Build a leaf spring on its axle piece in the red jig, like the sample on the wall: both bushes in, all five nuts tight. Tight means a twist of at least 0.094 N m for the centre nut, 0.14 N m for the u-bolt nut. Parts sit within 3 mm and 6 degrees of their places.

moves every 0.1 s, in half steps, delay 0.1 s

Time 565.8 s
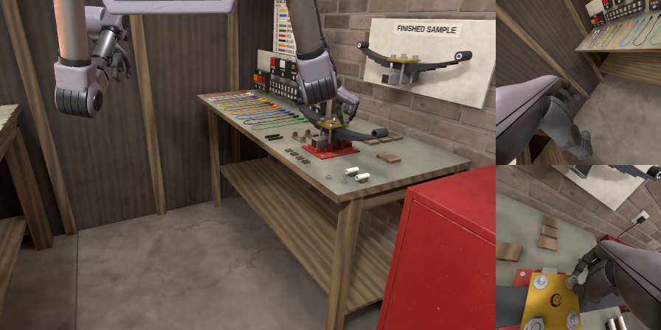C525 R592595554500600501600500490001t509537623i522559625m505545562r488543556l472540551e547546475 L389555554500600500500500400038t515490615i524418617m505457574r489460566l473462559e394551463

R504502505500394500500t503499500i500499499
R505500503500374500500t503499500i500499499
R502498504502372501500t502499500i500501499
R501498503502372501500
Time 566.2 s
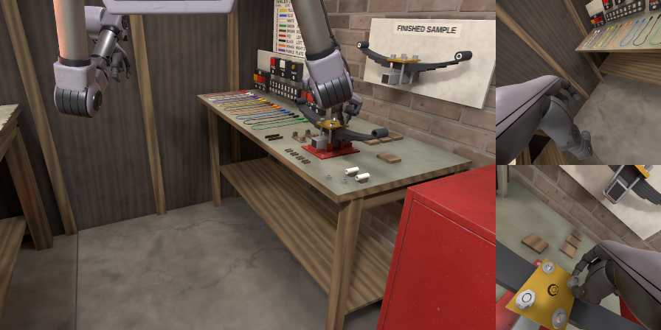C525 R592595555499600500587501550006t511533623i522561624m505545562r488543556l472540551e556545461 L389555554500600500500500400038t515490615i524418617m505457574r489460566l473462559e394551463

R501498503502380501500
R501498503502388501500
R501498503502398504500
R502500501501402503500t500501499
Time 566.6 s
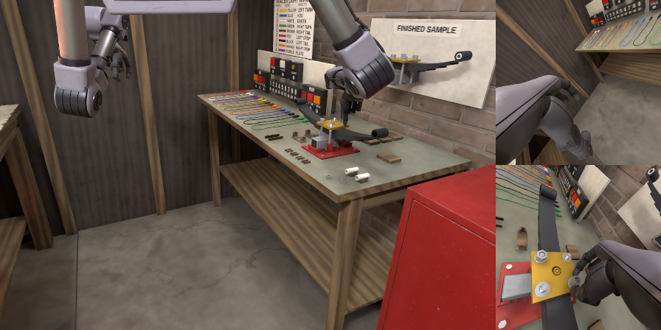C525 R592595555500600499519501598008t512531623i522563624m505545562r488543556l472540551e574534452 L389555554500600500500500400038t515490615i524418617m505457574r489460566l473462559e394551463

R501498503501404503500i500499500
R499498502498404503500t501498500i500500501m500499503r500499503l500499502
R498496503498396503500
R498496503499386502500t503498502i501505502m500498511r500498510l501498508
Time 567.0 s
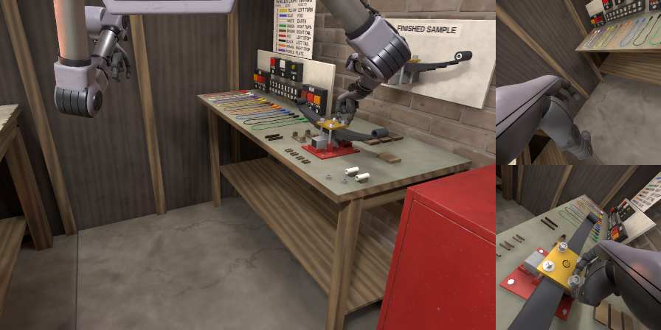C525 R592595555501600499444501583008t513531623i522563625m505545564r488542557l472539552e582526466 L389555554500600500500500400038t515490615i524418617m505457574r489460566l473462559e394551463

R496498502499380502500t502502502i500504501m500499510
R493498503498384503500r500499506
R490500501495420504500t501502499i500496499
R492500497496466502500t501507498i499490498m500500499r500500499l500500499
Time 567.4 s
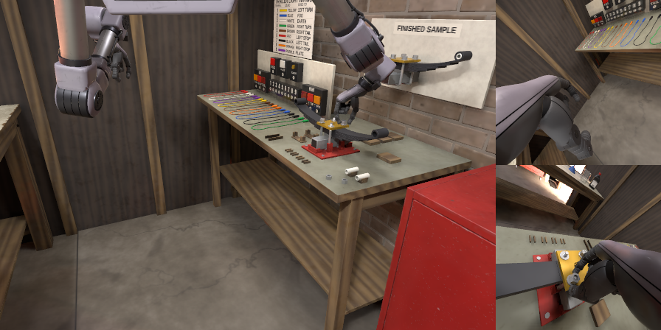C525 R592595557500600501402500518008t515532625i522567626m505543574r489540566l473538559e573523494 L389555555500600500500500400038t515490615i524418617m505457574r489460566l473462559e394551463

R499500494t501512496i499485496m500500497r500500497l500500497
R498500499497508501500t501514496i499486496
R502502501498552499500m500500497r500500497
R504502500498596499500t502513496m500500497r500500497l500500498
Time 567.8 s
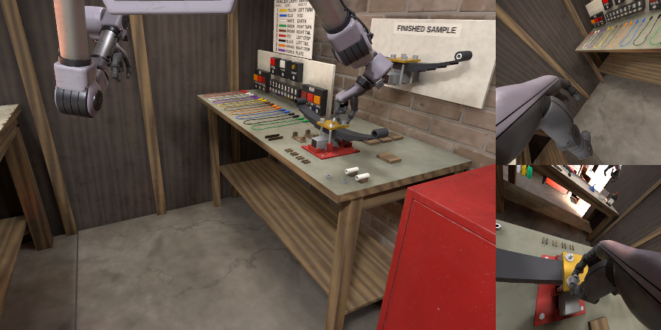C525 R591595556500600499401500517003t514534624i522560625m505543572r489540563l473538557e574524490 L389555555500600500500500400038t515490615i524418617m505457574r489460566l473462559e394551463

R502500494500614500500m500500497l500500498
R500500496502616501500t504512496m500500497r500500497l500500498
R500500496503610502500i499489496m500500497r500501497l500501498
R499500497503602502500m500500497l500501498
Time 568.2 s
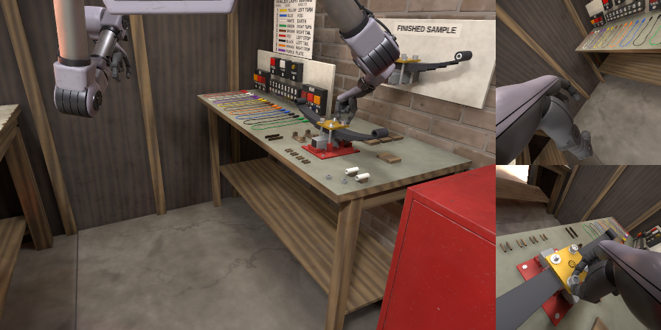C525 R592595556500600497435502576002t513535624i522559625m505543568r489540560l473538555e582526468 L389555554500600500500500400038t515490615i524418617m505457574r489460566l473462559e394551463

R499500497503596499500t505513496m500500497r500501497l500501498
R497500498503598499500
R497500498503598499500m500501498r500501498l500501498
R497500498503604499500
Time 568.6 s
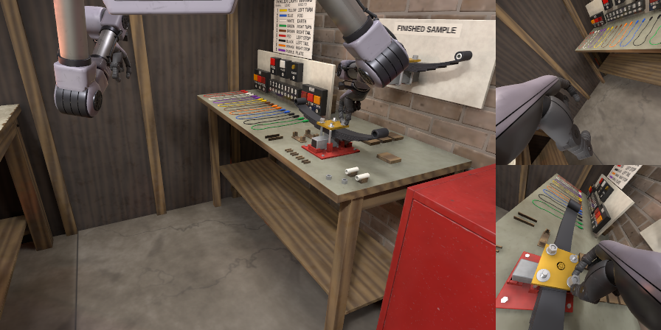C525 R592595555498600499501501600002t513534624i522560625m505543565r488542557l473539552e578530453 L389555554500600500500500400038t515490615i524418617m505457574r489460566l473462559e394551463

R498500499501616498500
R497500498499624497500
R496500500499626497500
R496500500499628497500
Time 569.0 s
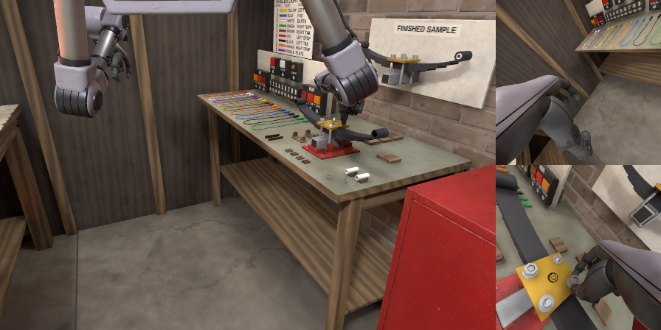C525 R592595554498600501579501562003t513535624i522560625m505544564r488542556l472539551e557544459 L389555554500600500500500400038t515490615i524418617m505457574r489460566l473462559e394551463

R494500501499628497500t505512496m500501499r500501500l500501500
R494500501499598497500t503506498i500494498
R496498502497548498500t499500500i500500501m500499500r500499500l500499500
R500498500498484499500t500499500i500501500m500499501r500499500l500499500
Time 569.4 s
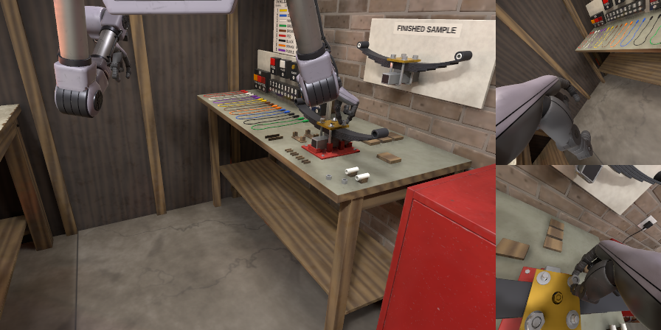C525 R591595554499600502600501495004t513534624i522560625m505545563r488543556l472540551e547546474 L389555555500600500500500400038t515490615i524418617m505457574r489460566l473462559e394551463

R502500501498424499500t500499500
R505502496498388499500t501499500i500500499
R506500502500376500500t500499500i500501500
R504498505502372501500t500497500i500503500
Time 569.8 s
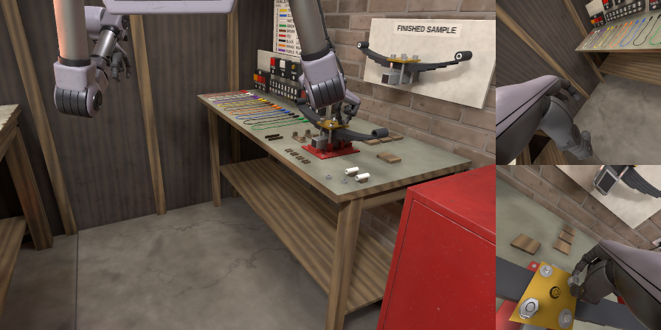C525 R592595554499600500590500544007t513532624i522563625m505544564r488542556l472539551e557544460 L389555554500600500500500400038t515490615i524418617m505457574r489460566l473462559e394551463

R502498504502374501500
R501498503502380501500r500500501
R501498503502390501500t501498500m500500503r500499503l500499502
R501498503501400503500m500499505r500499505l500499504
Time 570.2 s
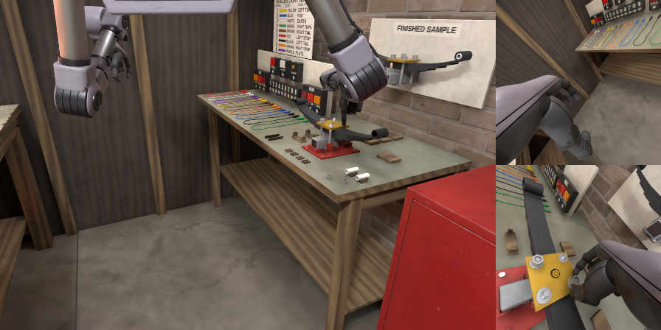C525 R592595555500600499524501597011t513529624i522565625m505544564r488542556l472539551e575533452 L389555554500600500500500400038t515490615i524418617m505457574r489460566l473462559e394551463

R501498503501404503500m500499506r500499505l500499505
R501500503501402503500r500499504
R501498503499398502500m500500503r500499503l500500503
R498498503499392502500t501500500m500500502r500500502
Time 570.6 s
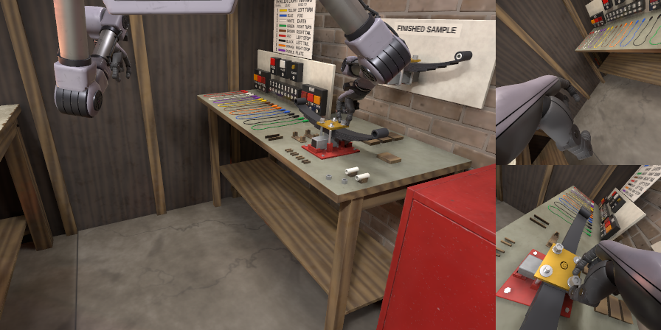C525 R592595556500600499457501590011t514528624i522565625m505543570r489540562l473538556e582526462 L389555554500600500500500400038t515490615i524418617m505457574r489460566l473462559e394551463

R496498502499384502500t501502500i500499500m500500504r500500504l500500503
R496500502499378502500t501504500i500496500
R494498501498388503500
R493498500498430503500t500503500i499496500
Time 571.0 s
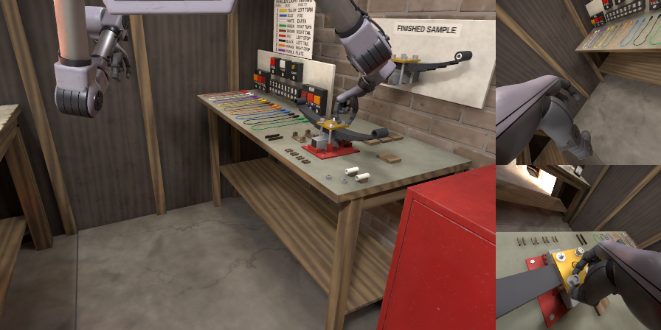C525 R592595556501600500405501532008t515530624i522564625m505543574r489540566l473538559e575524490 L389555555500600500500500400038t515490615i524418617m505457574r489460566l473462559e394551463

R494498498499470502500t500499500i500499500
Rt501505499i500495498m500500499r500500499
Rt501510497i499490496m500500497r500500497l500500497
Rt501514496i499487495
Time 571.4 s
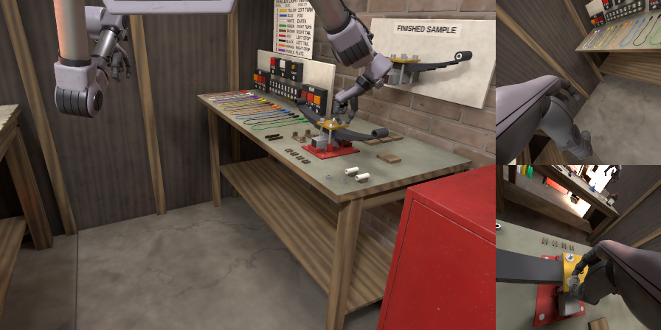C525 R591595556500600500401500511005t515532624i522560625m505543574r489540566l473538559e572523495 L389555554500600500500500400038t515490615i524418617m505457574r489460566l473462559e394551463

R500500500i499488496m500500497r500500497
Rm500500497r500500497l500500498
Rt502512496m500500497l500500498
R502500501498516499500m500500497r500500497l500500498
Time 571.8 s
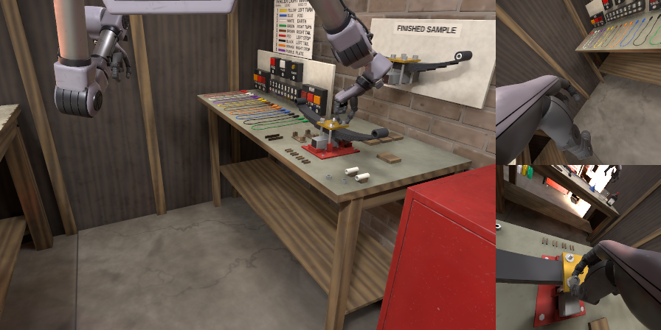C525 R591595556500600499401500511003t514533624i522559625m505543570r489540562l473538556e572523495 L389555554500600500500500400038t515490615i524418617m505457574r489460566l473462559e394551463

R506500502498560499500m500500497r500500497l500501498
R507500500500602500500
R505500496502616501500m500500497r500501497l500501498
R500500496502616501500m500500497l500501498
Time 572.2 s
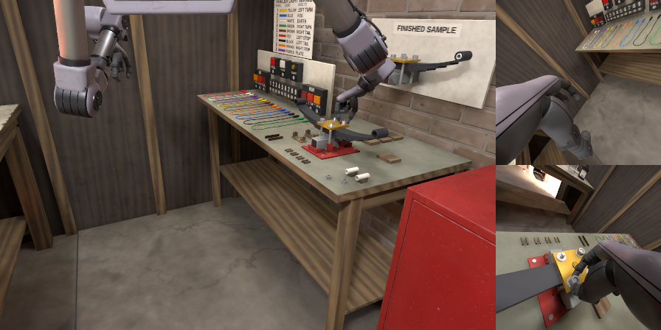C525 R592595556500600498423502564000t514536623i521557624m505543566r488541558l473539553e580526473 L389555554500600500500500400038t515490615i524418617m505457574r489460566l473462559e394551463

R499500497502610501500
R499500497504602500500t504510497m500501498r500501499l500501498
R499500497504598500500
R499500497503596499500
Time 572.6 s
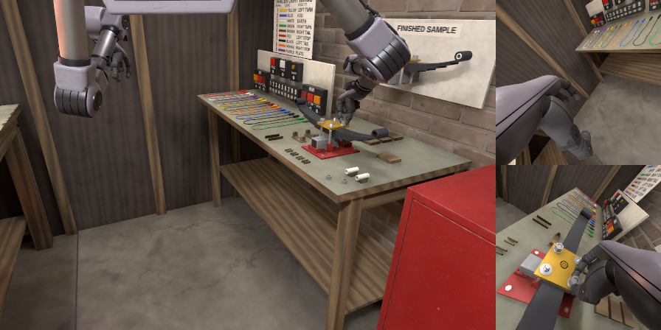C525 R592595555499600498479501598002t513535623i521558624m505544563r488542556l472540551e582527458 L389555554500600500500500400038t515490615i524418617m505457574r489460566l473462559e394551463

R498500499501598498500
R499500497501606498500
R499502497501616498500
R498502499500626496500
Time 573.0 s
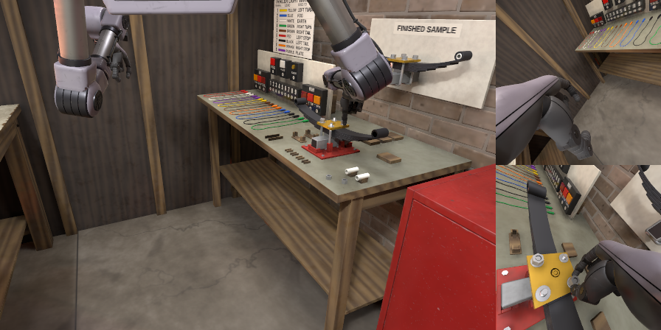C525 R592595555497600501558501581003t513534623i522559625m505544563r488542556l472540550e566539453 L389555554500600500500500400038t515490615i524418617m505457574r489460566l473462559e394551463

R498500499498626496500
R496500500498630496500
R496500500498624496500t504510497i499490496m500501500r500501500
R493500500498588496500t502504499i500496499
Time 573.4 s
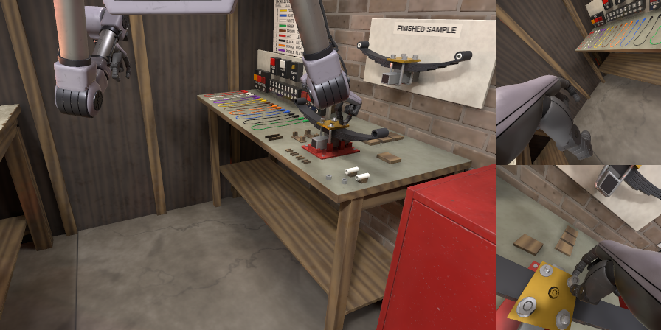C525 R592595554499600502600501506003t513534623i522559625m505545563r488542556l472540550e549546471 L389555554500600500500500400038t515490615i524418617m505457574r489460566l473462559e394551463

R496500500t500499500i500499500m500499500r500499500
R501502498498472499500i500500499m500499500r500499500
R504502500497414501500t500499500i500500499
R504502498497382501500t500499500i500501500
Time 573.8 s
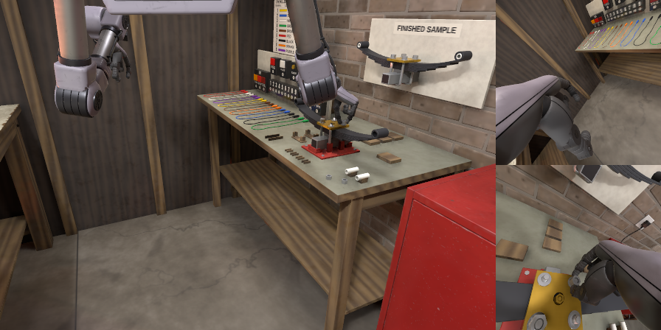C525 R591595555499600501599500517006t513532624i522561625m505544563r488542556l472540550e549546469 L389555555500600500500500400038t515490615i524418617m505457574r489460566l473462559e394551463

R503500499500374500500t500498500i500502500
R502498501502372501500t500498500i500502500
R503498502502374501500
R502498504502384501500m500500501
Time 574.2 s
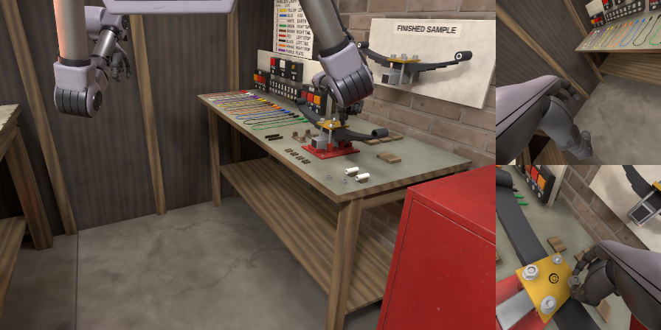C525 R592595555499600499548501588009t513530624i522563625m505544563r488542556l472540550e567539453 L389555554500600500500500400038t515490615i524418617m505457574r489460566l473462559e394551463

R502498504502396501500t501499500i500501500m500500504r500499504l500499503
R501498503501402503500t501498501i500502501m500500506r500499505l501498505
R502498504501402503500t501498501m500500506r500499505l501497506
R501498503501404503500m500500506r500499505l500499505
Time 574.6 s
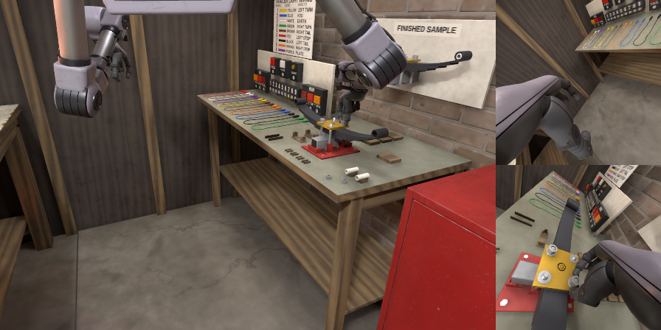C525 R592595555499600499487501599011t514528624i522565625m505544567r489541560l473539554e578530454 L389555554500600500500500400038t515490615i524418617m505457574r489460566l473462559e394551463

R498498503500398500500t501499500m500500505r500499504
R498498503500390500500l500500502
R498498503499382502500t501504500i500497500m500500502r500500502l500500502
R496500502499378502500t500505500i499495500r500500502
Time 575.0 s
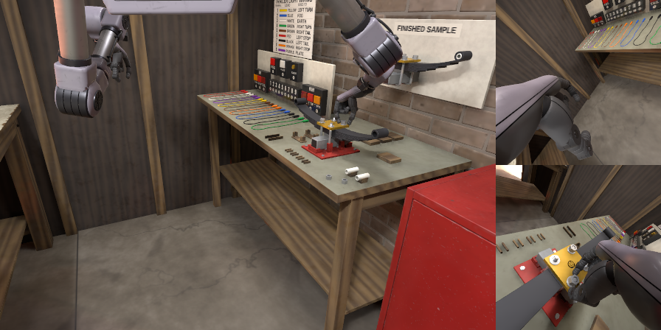C525 R592595556501600499418501557012t515528624i522565626m505544573r489540565l473538558e580526475 L389555554500600500500500400038t515490615i524418617m505457574r489460566l473462559e394551463

R493498500498392503500t500505500m500500501l500500501
R492498497498440503500t500501500i500498500
R498498496497478501500t501506498i500493498m500500499r500500499l500500499
Rt501512497i499489496m500500497r500500497l500500497
